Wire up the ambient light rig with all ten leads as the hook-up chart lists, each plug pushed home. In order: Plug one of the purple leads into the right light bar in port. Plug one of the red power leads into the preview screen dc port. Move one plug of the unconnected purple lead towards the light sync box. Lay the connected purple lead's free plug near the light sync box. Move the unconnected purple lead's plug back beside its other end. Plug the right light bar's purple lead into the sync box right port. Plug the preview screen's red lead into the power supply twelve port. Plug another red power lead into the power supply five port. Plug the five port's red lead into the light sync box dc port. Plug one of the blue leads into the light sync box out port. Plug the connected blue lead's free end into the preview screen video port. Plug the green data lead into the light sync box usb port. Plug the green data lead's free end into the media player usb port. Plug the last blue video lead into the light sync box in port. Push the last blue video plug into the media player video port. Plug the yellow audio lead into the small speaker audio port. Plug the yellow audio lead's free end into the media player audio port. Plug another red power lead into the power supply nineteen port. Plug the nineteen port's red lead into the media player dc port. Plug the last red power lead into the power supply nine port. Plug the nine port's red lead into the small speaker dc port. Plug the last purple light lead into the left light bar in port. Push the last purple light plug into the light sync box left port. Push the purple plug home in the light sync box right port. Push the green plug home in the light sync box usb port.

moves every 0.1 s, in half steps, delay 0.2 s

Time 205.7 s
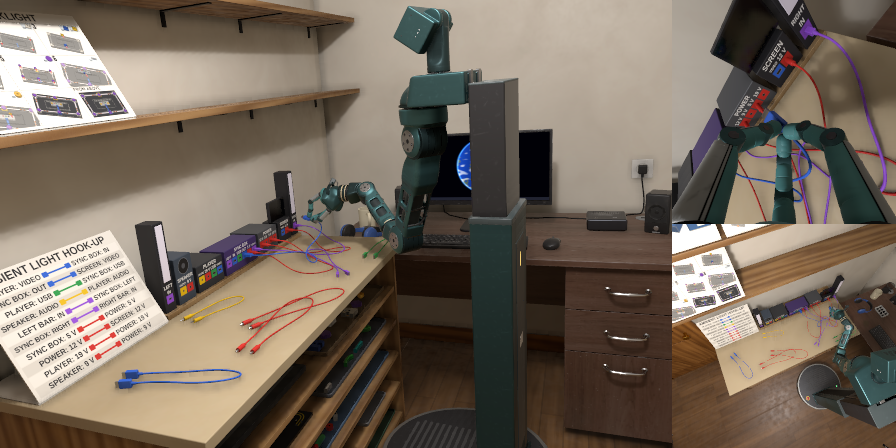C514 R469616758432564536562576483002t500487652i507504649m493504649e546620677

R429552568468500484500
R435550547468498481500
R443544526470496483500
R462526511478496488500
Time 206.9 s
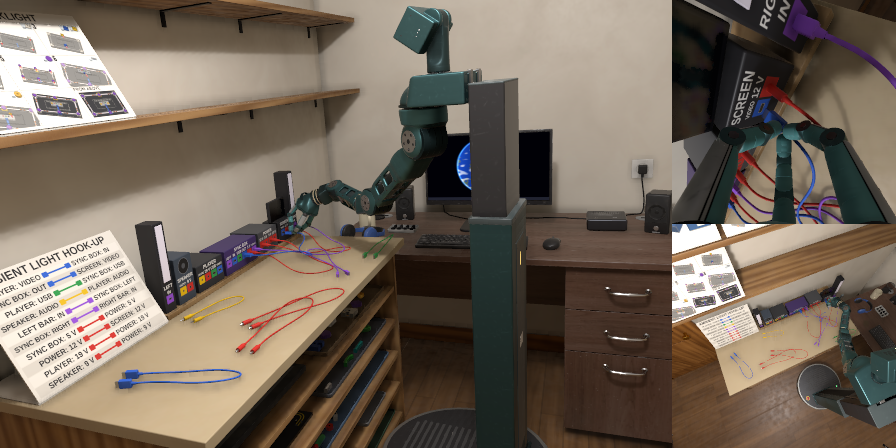C514 R449632777444582512573555460002t500488652i507504649m493504649e527594705

R499500501507500498500
R499502501510498495500
R500502500510498495500
R499502499510500495500
R499500501510500495500
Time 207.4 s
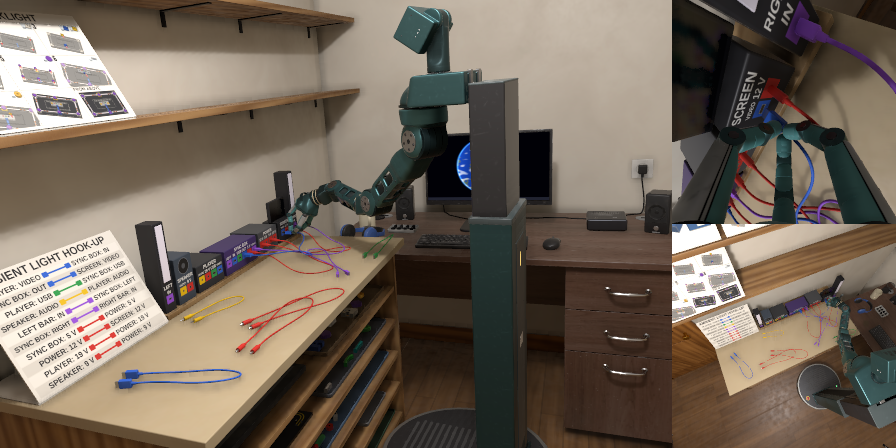C514 R449632777445582516574556463002t500488652i507504649m493504649e526595704

R499498501508498497500
R499500501508498497500
R496500502507500498500
R492500503
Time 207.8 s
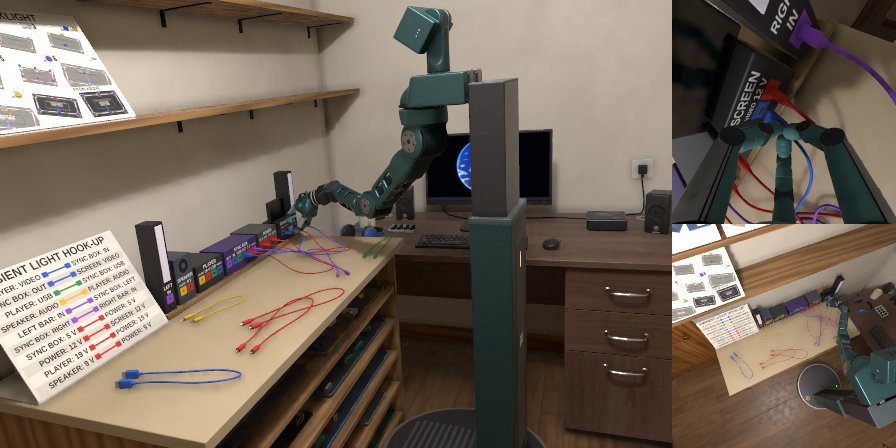C514 R449632777448583521576556467002t500488652i507504649m493504649e526596703

R490500505
R490500505
R487500505t500497500
R485504505t500496500
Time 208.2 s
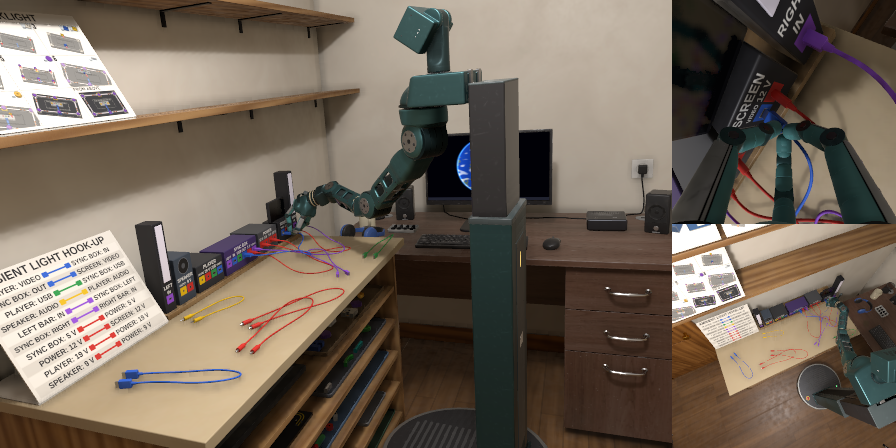C514 R448632778449583523576556469002t500488652i507504649m493504649e525596703

R483502506t500495501
R482500505t500496501
R480498506t500498501
R480498506t500501500
